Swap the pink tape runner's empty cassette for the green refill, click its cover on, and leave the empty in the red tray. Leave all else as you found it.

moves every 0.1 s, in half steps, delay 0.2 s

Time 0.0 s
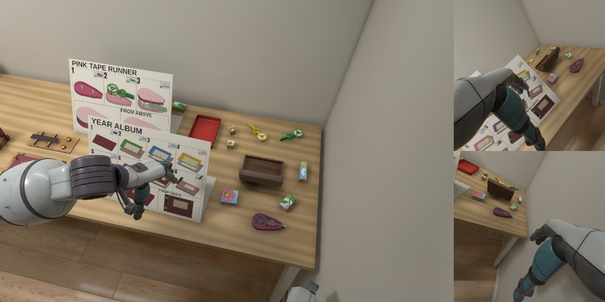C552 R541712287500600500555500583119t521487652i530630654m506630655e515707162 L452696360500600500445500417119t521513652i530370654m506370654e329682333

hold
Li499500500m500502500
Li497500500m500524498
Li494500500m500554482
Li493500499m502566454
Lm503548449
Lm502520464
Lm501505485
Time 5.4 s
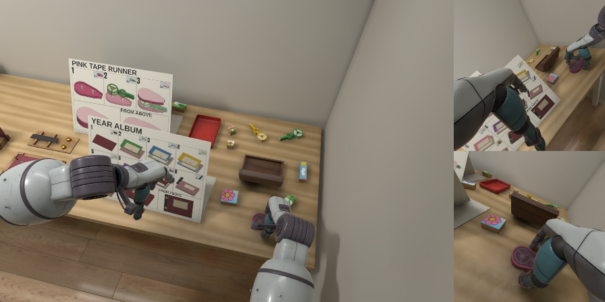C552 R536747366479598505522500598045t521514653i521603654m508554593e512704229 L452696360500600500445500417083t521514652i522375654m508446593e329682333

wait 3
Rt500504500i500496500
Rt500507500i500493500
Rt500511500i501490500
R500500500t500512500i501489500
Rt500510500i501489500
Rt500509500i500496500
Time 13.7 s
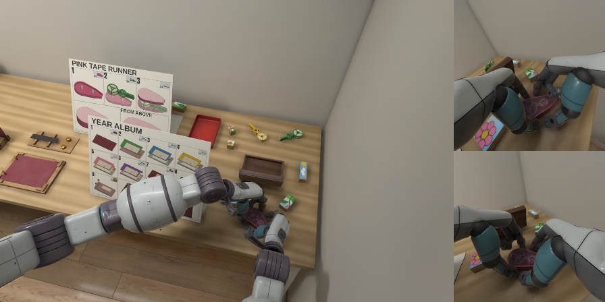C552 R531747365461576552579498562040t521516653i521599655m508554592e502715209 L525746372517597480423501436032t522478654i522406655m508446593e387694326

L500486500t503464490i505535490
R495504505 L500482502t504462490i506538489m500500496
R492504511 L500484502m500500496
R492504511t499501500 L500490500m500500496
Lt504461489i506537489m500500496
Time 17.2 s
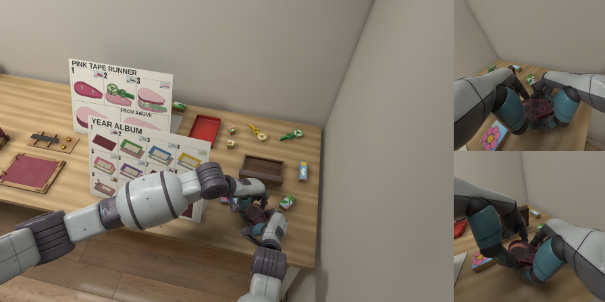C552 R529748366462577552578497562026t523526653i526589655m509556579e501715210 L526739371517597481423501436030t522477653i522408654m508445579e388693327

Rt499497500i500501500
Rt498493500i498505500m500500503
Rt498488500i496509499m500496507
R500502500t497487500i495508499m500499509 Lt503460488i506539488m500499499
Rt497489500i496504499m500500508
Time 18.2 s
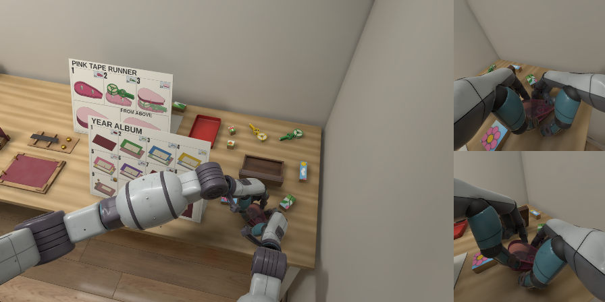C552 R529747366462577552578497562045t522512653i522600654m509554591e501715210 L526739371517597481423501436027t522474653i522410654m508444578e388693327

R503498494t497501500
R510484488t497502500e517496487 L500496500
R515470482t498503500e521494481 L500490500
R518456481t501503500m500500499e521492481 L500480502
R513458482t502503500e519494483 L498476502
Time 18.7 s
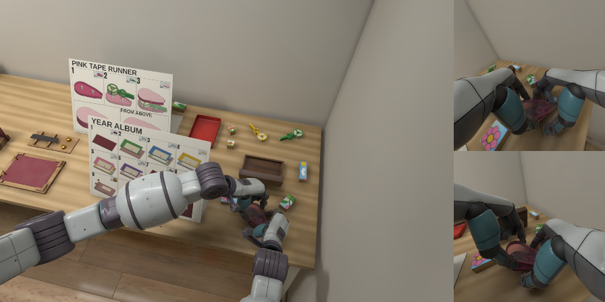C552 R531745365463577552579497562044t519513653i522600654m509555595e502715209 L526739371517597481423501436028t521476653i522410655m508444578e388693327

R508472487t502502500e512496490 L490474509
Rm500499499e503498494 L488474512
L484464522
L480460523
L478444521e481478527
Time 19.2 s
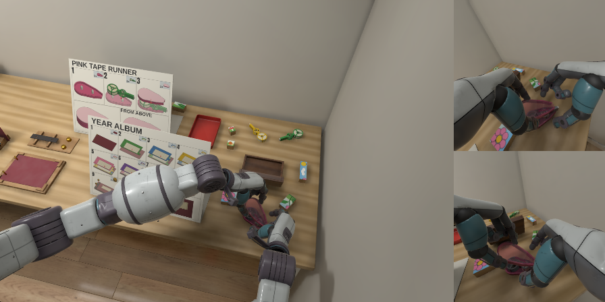C552 R533738361462577552578496562041t521516653i522600654m509554593e506714205 L524731373517597481423501436030t521477653i522409655m508444578e386691329

L481416515e484470532
L483388517e490462535
R497498504498502498500 L481374519e496456538
R480498525482508489500 L479370519e497452540
R461490548465514478500 L477366518498498502500e499448538
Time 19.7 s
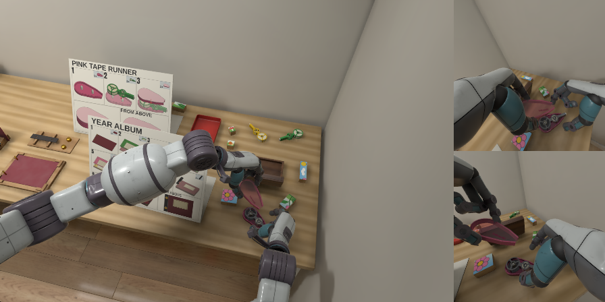C552 R533738362463577552578496562040t521516653i522600654m509554593e506714205 L519709379518597481423501436030t521477653i522409655m508444578e382685337

R451490559458520474500e471482613 L472364520e499444538
R453500549459522477500e492468604 L469372515e498446536
R471504527474514485500e505474564 L476392510
L485412507
L493450503
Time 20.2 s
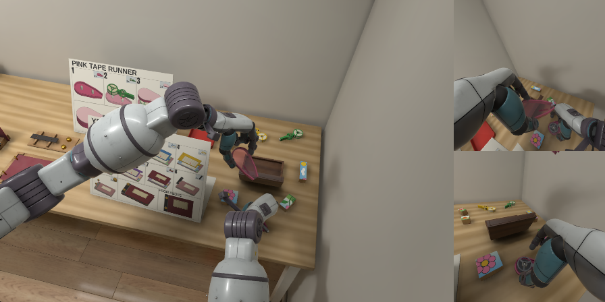C552 R524738372483594530586499550040t521516653i522600654m509554593e501711226 L511675383518597481424501435030t521477653i522409655m508444578e381671347

hold
L500498502
hold
hold
hold
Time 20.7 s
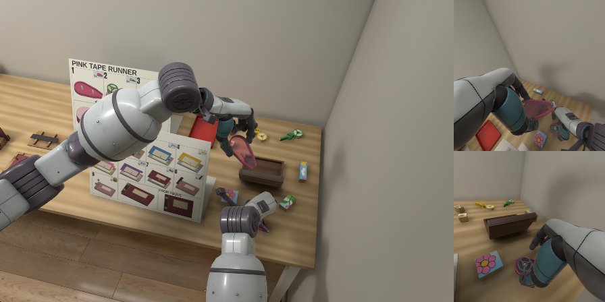C552 R524738372484594529587499550040t521516653i522600654m509554593e501709229 L510666384517597480424500435030t521477653i522409655m508444578e382666350

R499512504t501503500i500497500e516492501
R499524508498500500500t501504500i500496500e528486501
R501530504t501516498i501484498m500500497e518492499
R502528502t500501500i500499500m500501500e505500497
R498522500m500500501
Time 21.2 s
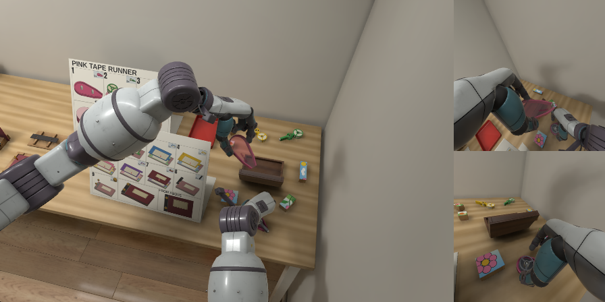C552 R524741373484595528587500550036t522519653i522596654m509554593e504708229 L510666384517597480424500435030t521477653i522409655m508444578e382666350

R498516500i499507501
hold
R500504500
hold
hold
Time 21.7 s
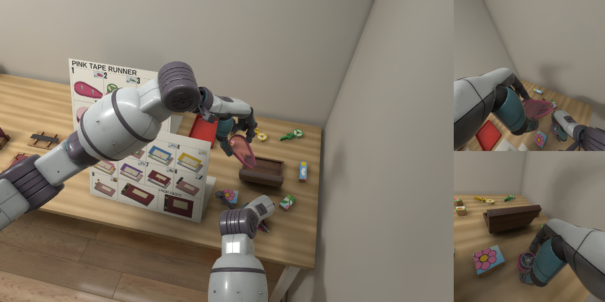C552 R524746373484595528587500550035t521519653i521596654m509554593e505708229 L510665384517597480424500435030t521477653i522409655m508444578e382666350

Rt500505500i500497500
Rt500508500i501493500
Rt500511500i501490500
Rt500511500i501489500
Rt500510500i501489500
Rt500499500i500499500
Rt500502499i500496499m500500497
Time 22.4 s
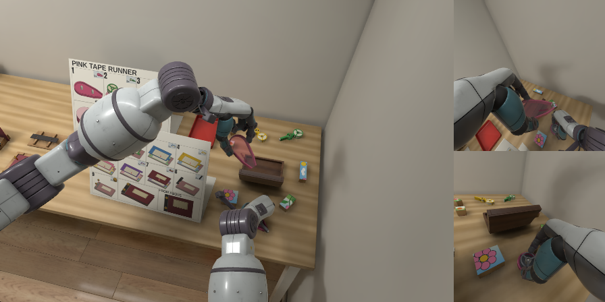C552 R524746373484595528587500550021t522529653i522587655m509554593e504708229 L510666384517597480424500435030t521477653i522409655m508444578e382666350

Rt501507498i501493498m500499496
Rt501508498
Rt501511498i502490498m500500496
Ri501490498m500500496
Rm500500496
R500498500m500500496
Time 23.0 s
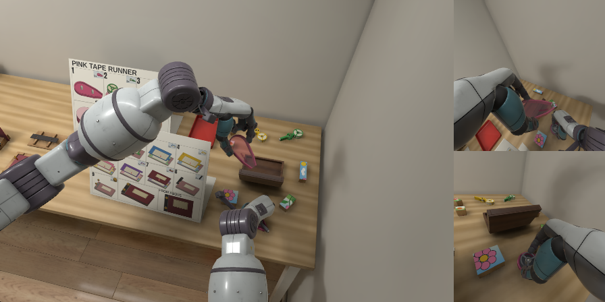C552 R524746373484595528587500550020t522530653i523586655m509553589e504708229 L510666384517597480424500435030t521477653i522409655m508444578e382666350

R500496500 Lt505460489
R502488500m500500496
R502482500
R502474500m500501497
R500466500
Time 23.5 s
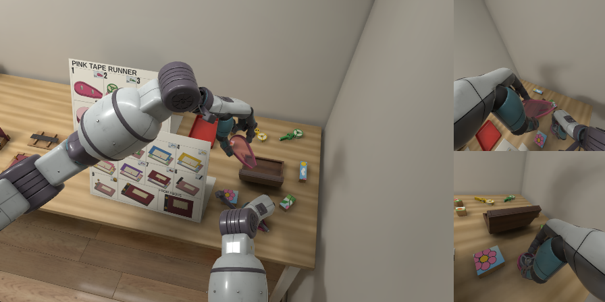C552 R524745373484595528587500550020t522530653i522586655m509554583e505708229 L510666384517597480424500435030t522477653i522409655m508444578e382666350

R500462502
R498464502m500501499
R498474500
R500488500
hold
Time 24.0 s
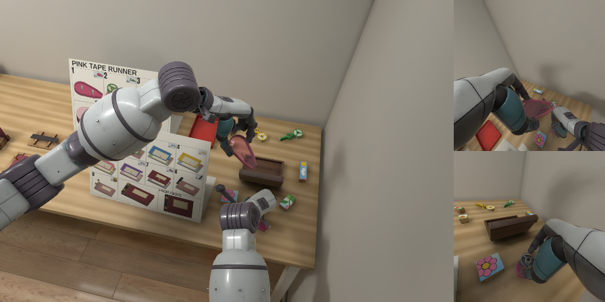C552 R524737373484595528587499550020t522530653i522586655m509555580e506707230 L510665384517597480424500435030t522477653i522409655m508444578e382666350

hold
hold
R507466505500494500500e520486503
R516430511502486500500e537472510
R530402515502480500500e550460517
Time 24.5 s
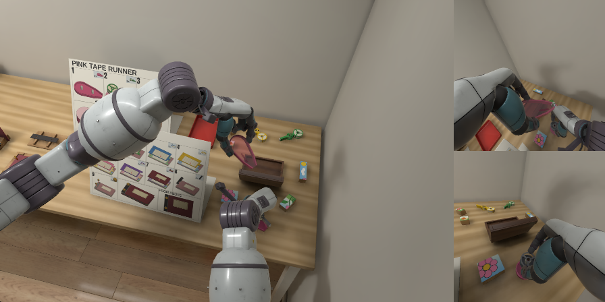C552 R524734373484595528586500550021t522530653i522586655m509555579e506706231 L510666384517597480424500435030t522477653i522409655m508444578e382666350

R537402519502474502500e557452522 Lt502460489
R543404534502468502500 L500504500500500500500
R546408551502464502500
R541416566500464502500 L500500502
R538426572498466500500 L500502500
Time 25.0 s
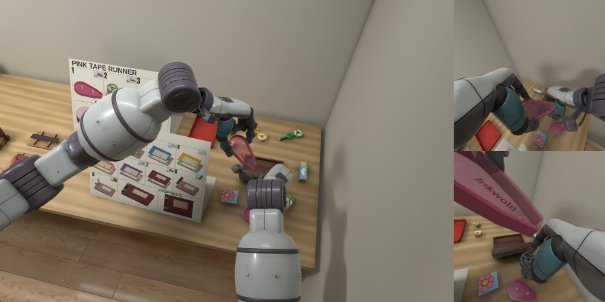C552 R532712378479594526575499566021t522530653i522586655m509555579e519696236 L510666384517597481424500435030t522478653i522409655m508444578e382666350

R534438565500470498500
R530452550500476498500
R518472525500486498500
R507488509
R500500500502500500500
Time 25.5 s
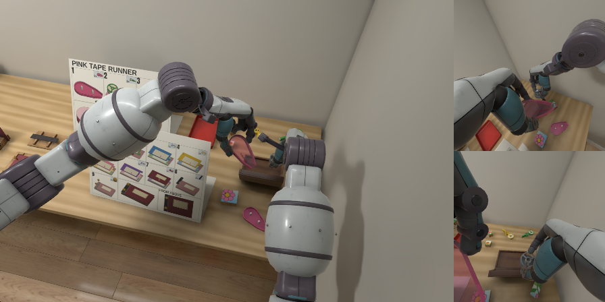C552 R542693395473595516551500586021t521530653i522586655m509556579e527676253 L510666384517597481424500435030t521478653i522409655m508444578e382666350

hold
B501500501
B505498508
B514495521
B524491536
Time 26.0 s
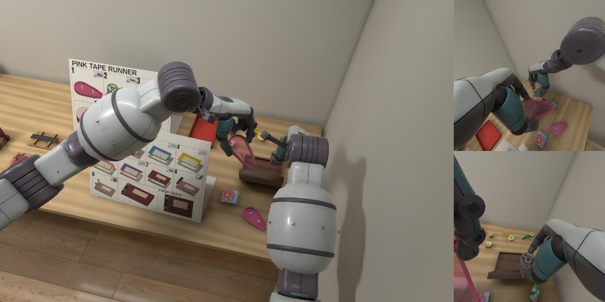C552 R542692395473595517551499586021t522530653i522586655m509556579e527674254 L510665384517597481424501435030t521478653i522409655m508444578e382666350

B534488549
B542486560
B547485568
B549484572
Lt505460489 B549484573
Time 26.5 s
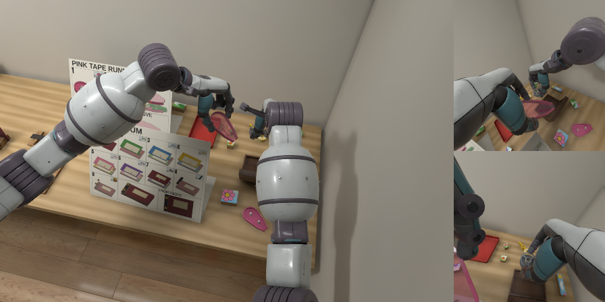C552 R526692422470595513538499593021t521530653i522586655m509555579e532675281 L496665406520597484434501425030t521478653i522409655m508444578e375666354

B547485570
B544486564
B538488555
B529490544
B519493530
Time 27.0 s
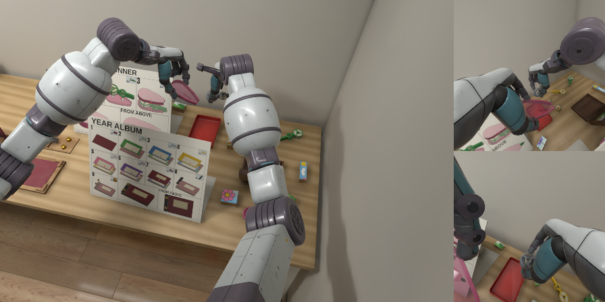C552 R485693467468595504510500600021t522530653i522586655m509556579e531674329 L461666444524597489458500409031t522478653i522409655m508444578e360666359

B509497515
hold
hold
hold
hold
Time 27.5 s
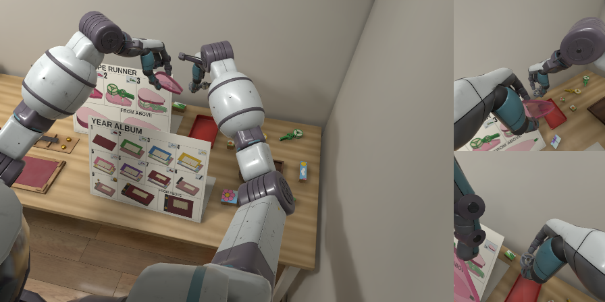C552 R471692477468595501502499600021t522530653i522586655m509555579e527674347 L449666451525597491465500406031t522478653i522409655m508444578e354666359

hold
hold
hold
hold
hold
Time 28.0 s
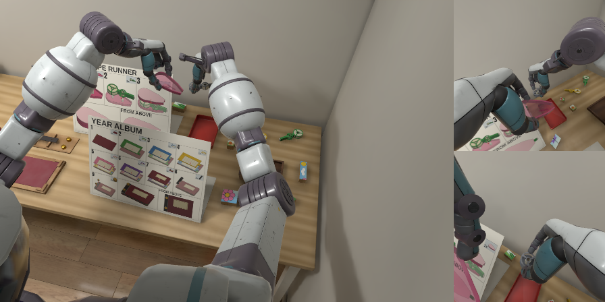C552 R472693477468595501503499600021t522530653i522586655m509556579e527675346 L449666452524597491465500406031t522478653i522409655m508444578e354666359

R506528489500488500500 L500500500
R514556478500474502500
R523576471500462502500
R528576468500456502500
R524582466500456502500
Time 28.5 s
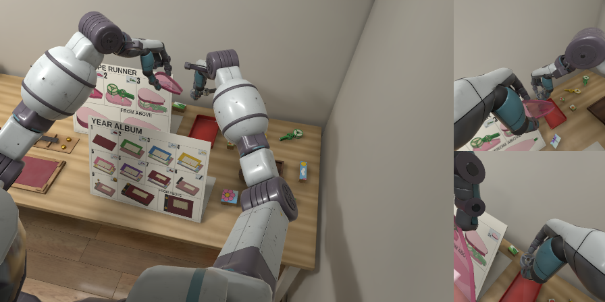C552 R473700473468595497490499599021t522530653i522586655m509555579e529677344 L449666451524597491465500406031t522478653i522409655m508444578e354666359

R516590466500458502500
R507594471500462500500
R500592478500468500500
R494586485500476500500
R491572490500484500500
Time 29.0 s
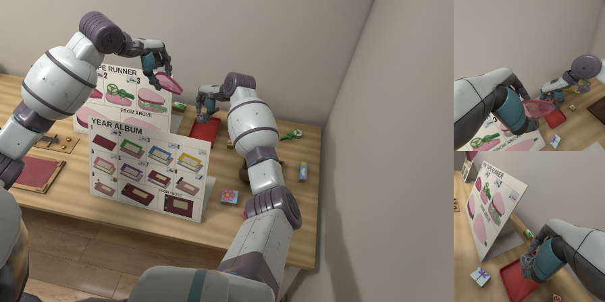C552 R478721465470595487456499590021t522530653i522586655m509555579e531680340 L449665451524597491465500406031t522478653i522409655m508444578e354666359

R492540497500492498500
R498514500
R500500500500500500500
hold
R500504500
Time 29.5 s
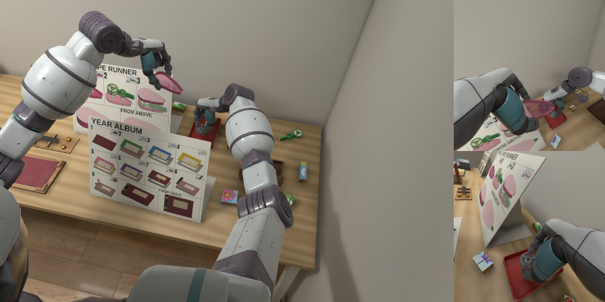C552 R476736463473595483444499583021t521530653i522586655m509556579e527681341 L449665451524597491465501406031t522478653i522409655m508444578e354666359

R498516500
R498530498
R498536498
R500532500
R502526502
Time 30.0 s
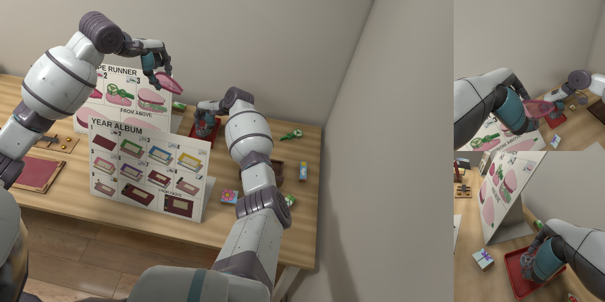C552 R476740462473595482444499583021t522530653i522586655m509556579e525682341 L449666451524597491465500406031t522478653i522409655m508444578e354666359

R502522502
R500512500
hold
R500502500
hold
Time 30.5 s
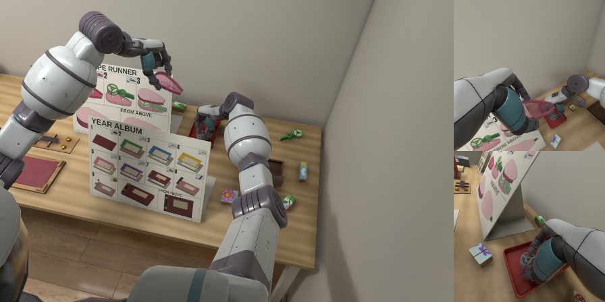C552 R476746462472595483444499583021t522530653i522586655m509556579e523682341 L449665451524597491465501406031t522478653i522409655m508444578e354666359

Rt501507499i501492499
Rt500502500i500497500
Rt500499500i500501500
hold
Rt500499500i500501500
Ri500501500
Rt500497500i500503500
Rt500493500i499506500m500499504
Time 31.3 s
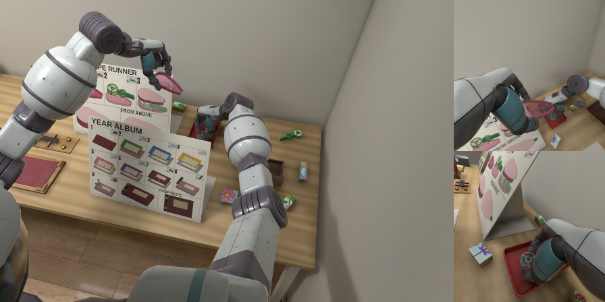C552 R476746462473595483444499583024t522528653i522588655m509556579e523683341 L449665451524597491465500406031t522478653i522409655m508444578e354666359

Rt500494500m500499508
Rm500498509
Rm500500508
Rm500500506
Lt503460489
hold
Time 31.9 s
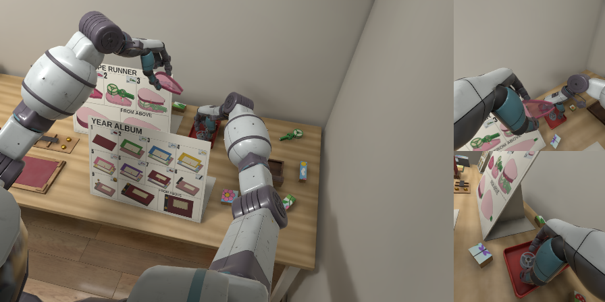C552 R476746462473595483444499583032t521522653i521594655m509554589e523682341 L449665451524597491465501406031t522478653i522409655m508444578e354666359

hold
R500490500
R500478500
R500462500
R504454499500504500500
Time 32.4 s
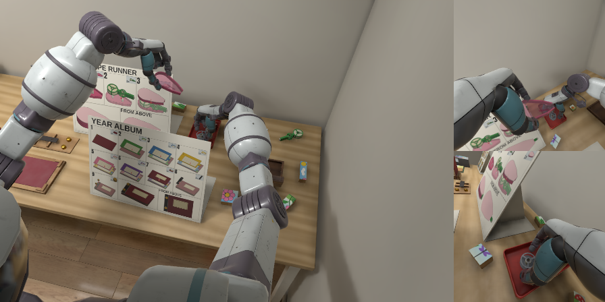C552 R476744463473595483444499583032t521522653i521594655m509554592e523682341 L449666451524597491465500406031t522478653i522409655m508444578e354666359

R528460503500520500500
R552476507500538500500
R568490508500550502500
R574496507500556502500
R576500507500560500500e543526453
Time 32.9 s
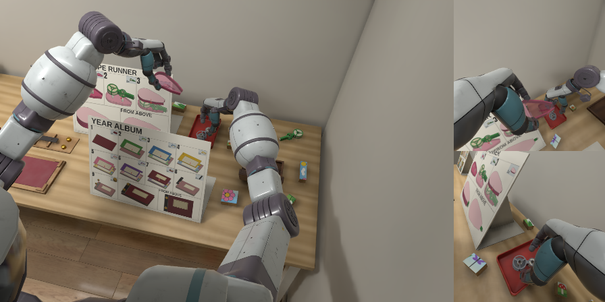C552 R483735464470595488462499592032t521521653i521594655m509554592e530684337 L449666451524597491465500406031t522478653i522409655m508444578e354666359

R574502505500562500500
R575506503500562500500
R577508499500562500500
R577504499500562498500
R577502499500560498500
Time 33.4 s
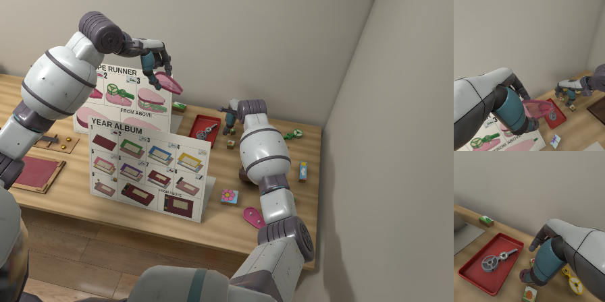C552 R504735465467594506517500599032t521521653i521594655m509554592e539692325 L449665451524597491465500406031t522478653i522409655m508444578e354666359

R577504501500560498500
R577506501500562498500
R577504499500562498500
R577502499500560498500
R580500497498560498500
